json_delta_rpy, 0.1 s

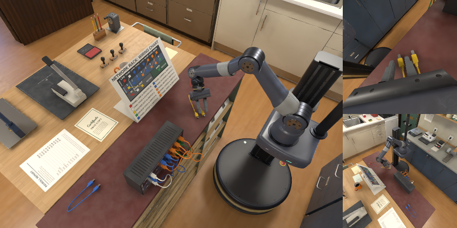R 190 -437 907, 40 55 -73, 81 -59 0, 29. Base. Camera 950 -124 2005, -47 -33 -82, -58 81 0

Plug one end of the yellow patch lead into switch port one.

{"arm": {"position": {"x": 0.6, "y": 0.8, "z": -2.3}}}
